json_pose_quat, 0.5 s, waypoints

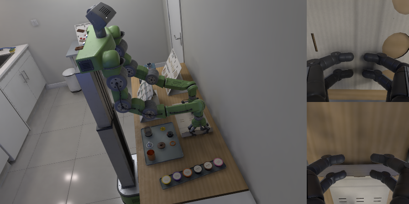R 520 -212 60, 0 0 -100, -100 0 0, 45, tips 18 -31 131, 18 31 131, -18 31 131, -18 -31 131. L 555 89 -4, 1 0 -100, 0 100 0, 16, tips 18 17 127, 18 -15 127, -18 -16 127, -18 16 127. Base. Camera 257 -1236 1203, -1 79 -61, 98 -11 -15
{"right": {"position": [0.520, -0.212, 0.060], "rotation": [0.000, 0.709, -0.706, 0.000], "gripper": 0.045, "thumb": [0.018, -0.031, 0.131], "index": [0.018, 0.031, 0.131], "middle": [-0.018, 0.031, 0.131], "ring": [-0.018, -0.031, 0.131]}, "left": {"position": [0.555, 0.089, -0.004], "rotation": [0.006, -0.002, 1.000, 0.000], "gripper": 0.016, "thumb": [0.018, 0.017, 0.127], "index": [0.018, -0.015, 0.127], "middle": [-0.018, -0.016, 0.127], "ring": [-0.018, 0.016, 0.127]}, "base": [0.000, 0.000, 0.000]}

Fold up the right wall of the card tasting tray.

{"right": {"position": [0.522, -0.216, -0.004], "rotation": [0.001, 0.711, -0.703, -0.001], "gripper": 0.046, "index": [0.018, 0.030, 0.131]}, "left": {"position": [0.550, 0.090, -0.015], "rotation": [0.002, -0.002, 1.000, 0.000], "gripper": 0.024, "thumb": [0.018, 0.020, 0.131], "index": [0.018, -0.020, 0.131], "middle": [-0.018, -0.020, 0.130], "ring": [-0.018, 0.020, 0.130]}}
